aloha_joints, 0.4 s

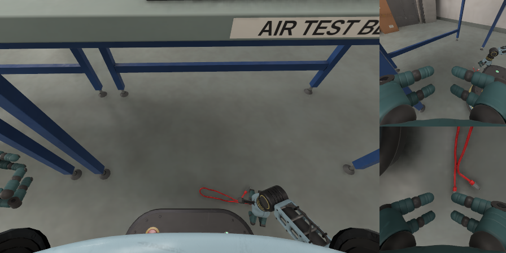R joints -22 27 -20 89 18 -60 29, 238 -274 90, 0 0 -100, 99 -15 0, 25, tips 19 -21 109, 19 21 109, -19 22 109, -19 -21 109. L joints -53 15 65 130 122 -81 17, 264 362 539, 67 -66 -34, -70 -71 0, 26, tips 19 21 109, 19 -21 109, -19 -21 109, -19 21 109. Torso joints 238. Base. Head 0 57. Camera 120 0 925, 54 0 -84, 0 -100 0
[-0.933, 0.268, 1.135, 2.269, 2.122, -1.412, 0.300, 0.23, 0.019, 0.021, 0.109, 0.019, -0.021, 0.109, -0.019, -0.021, 0.109, -0.019, 0.021, 0.109, -0.383, 0.469, -0.347, 1.561, 0.312, -1.050, 0.508, 0.23, 0.019, -0.021, 0.109, 0.019, 0.021, 0.109, -0.019, 0.022, 0.109, -0.019, -0.021, 0.109, 0.238, 0.000, 0.000, 0.000, 0.000, 0.997]

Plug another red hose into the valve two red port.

[-0.932, 0.268, 1.132, 2.266, 2.120, -1.412, 0.297, 0.23, 0.019, 0.021, 0.109, 0.019, -0.022, 0.109, -0.019, -0.022, 0.109, -0.019, 0.022, 0.109, -0.324, 0.438, -0.365, 1.463, 0.311, -1.017, 0.483, 0.23, 0.019, -0.021, 0.109, 0.019, 0.021, 0.109, -0.019, 0.021, 0.109, -0.019, -0.021, 0.109, 0.238, 0.000, 0.000, 0.000, -0.002, 0.996]
